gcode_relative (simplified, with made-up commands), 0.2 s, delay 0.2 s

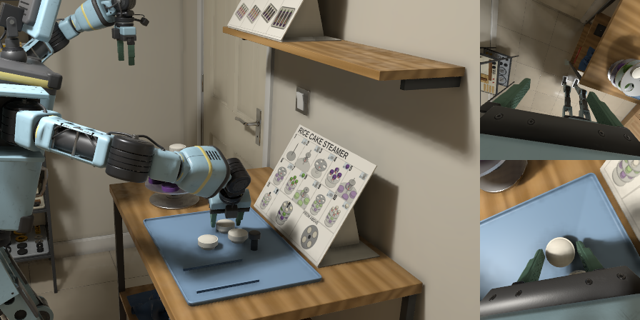R 535 -392 34, 14 48 -87, 96 -29 0, 62. L 481 310 403, 0 0 -100, 0 -100 0, 110. Base. Camera -163 -1718 725, 46 83 -32, 88 -48 2

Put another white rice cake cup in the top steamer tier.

T1 G91 G1 X0.0 Y0.0 Z3.9 A0.0 B0.0 C0.0 S50.4
